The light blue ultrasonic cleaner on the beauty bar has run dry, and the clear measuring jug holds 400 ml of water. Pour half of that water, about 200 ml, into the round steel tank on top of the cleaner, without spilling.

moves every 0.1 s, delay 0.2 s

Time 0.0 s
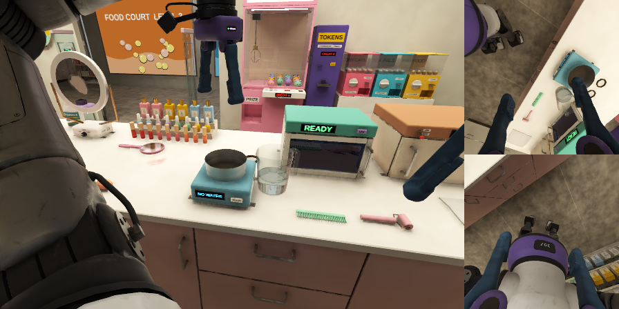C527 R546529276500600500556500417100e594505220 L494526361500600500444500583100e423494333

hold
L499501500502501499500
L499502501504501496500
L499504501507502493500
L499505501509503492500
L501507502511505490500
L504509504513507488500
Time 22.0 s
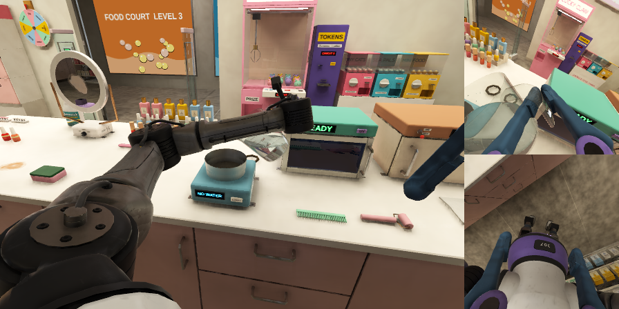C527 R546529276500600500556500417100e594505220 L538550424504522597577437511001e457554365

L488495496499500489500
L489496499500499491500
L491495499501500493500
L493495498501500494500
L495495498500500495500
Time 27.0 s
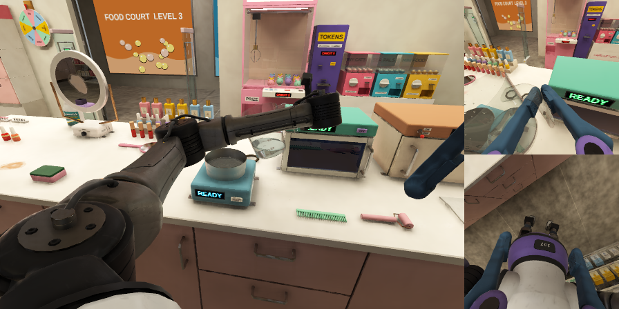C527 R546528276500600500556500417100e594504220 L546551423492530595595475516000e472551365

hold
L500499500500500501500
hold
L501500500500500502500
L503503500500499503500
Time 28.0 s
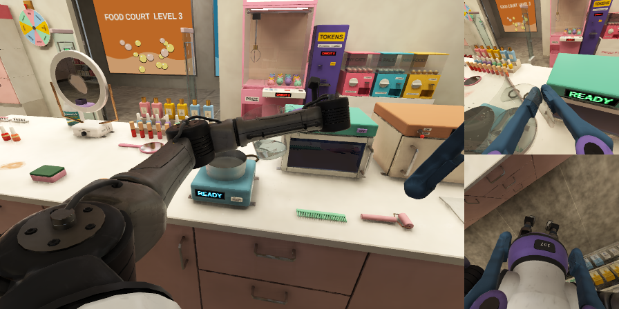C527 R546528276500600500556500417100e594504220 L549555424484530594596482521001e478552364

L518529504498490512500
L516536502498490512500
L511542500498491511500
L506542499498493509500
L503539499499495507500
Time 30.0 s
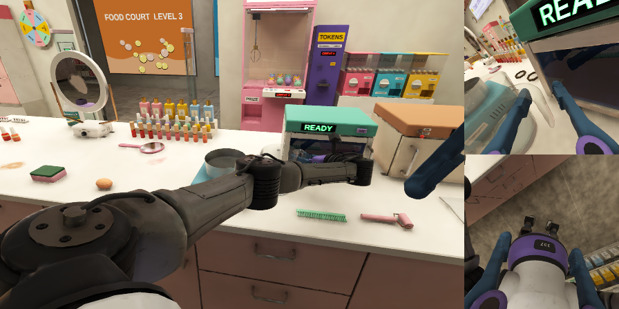C527 R546528276500600500556500417100e594505220 L559593426453525585588510546038e513565347

L516494473500503500516e500497500
L518486473500507500500
L519478476500512500512
L518477481500513500500
L516479485500512500505
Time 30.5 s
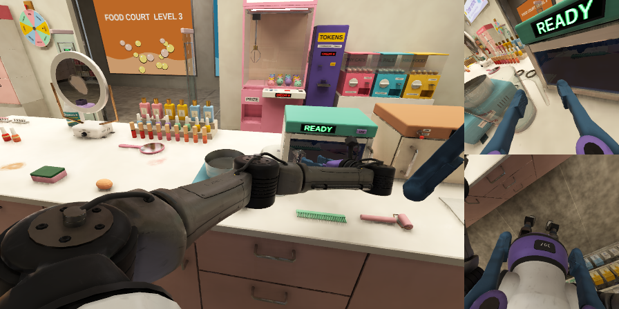C527 R546529276500600500556500417100e594505220 L567589413461525589592510537059e512565348

L512484489500509500500
L507490493500505500500
L503495496500502500500
hold
hold
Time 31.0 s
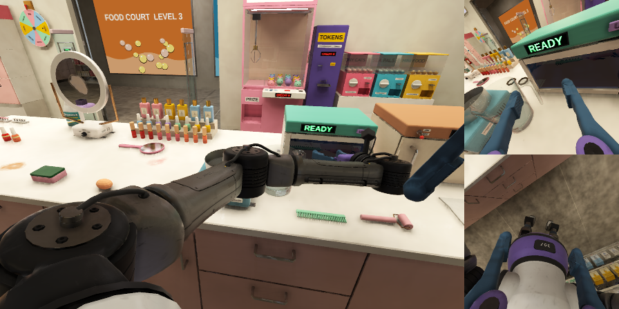C527 R546529276500600500556500417100e595505220 L574580406477525594597510521071e507562352

hold
hold
hold
hold
hold
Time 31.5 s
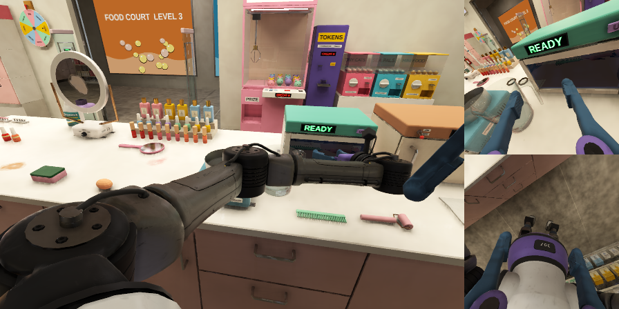C527 R546529276500600500556500417100e594505220 L574580406477525594597510521071e507562352

hold
hold
hold
hold
hold
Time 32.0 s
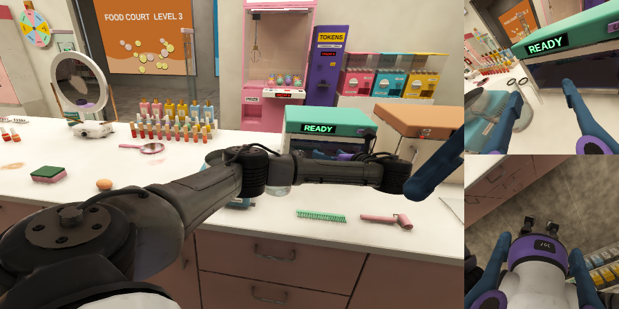C527 R546529276500600500556500417100e594505220 L574580406477525594597510521071e507562352

hold
hold
hold
hold
hold
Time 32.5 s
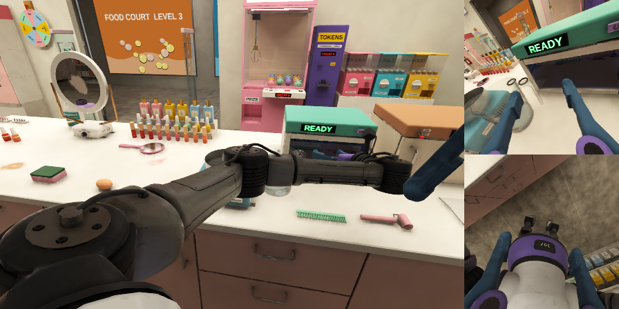C527 R546529276500600500556500417100e594505220 L574580406477525594597510521071e507562352

done
